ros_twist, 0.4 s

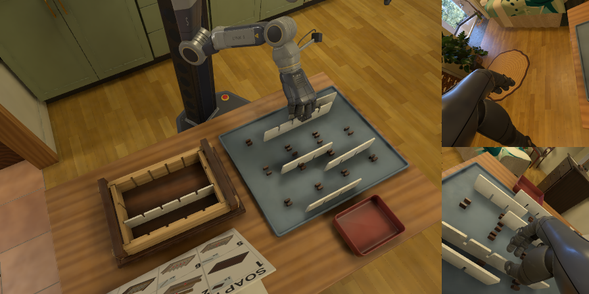R 483 -222 81, 7 -4 -100, 86 -50 8, 13, tips 15 33 124, 24 60 125, 6 61 126, -10 40 66, -21 39 60. L 493 114 266, 0 0 -100, -100 0 0, 96, tips 15 12 123, 21 -106 124, 4 -106 125, -13 -107 122, -28 -104 102. Base. Camera 603 -761 759, -32 40 -86, 83 55 -5

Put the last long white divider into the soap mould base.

right_twist: {linear: {x: 0.006, y: 0.004, z: -0.049}, angular: {x: -0.01, y: -0.01, z: 0.01}}
right_gripper: {position: 0.004}
right_thumb: {thumb_x: 0.000, thumb_y: 0.006, thumb_z: -0.002}
right_index: {index_x: 0.000, index_y: -0.005, index_z: -0.001}
right_middle: {middle_x: 0.000, middle_y: -0.008, middle_z: 0.001}
right_ring: {ring_x: -0.002, ring_y: 0.000, ring_z: 0.000}
right_little: {little_x: -0.001, little_y: 0.000, little_z: -0.003}
left_twist: {linear: {x: 0.000, y: 0.000, z: 0.000}, angular: {x: 0.00, y: 0.00, z: 0.00}}
left_gripper: {position: 0.096}
left_thumb: {thumb_x: 0.000, thumb_y: 0.000, thumb_z: 0.000}
left_index: {index_x: 0.000, index_y: 0.000, index_z: 0.000}
left_middle: {middle_x: 0.000, middle_y: 0.000, middle_z: 0.000}
left_ring: {ring_x: 0.000, ring_y: 0.000, ring_z: 0.000}
left_little: {little_x: 0.000, little_y: 0.000, little_z: 0.000}
cmd_vel: {linear: {x: 0.000, y: 0.000}, angular: {z: 0.000}}
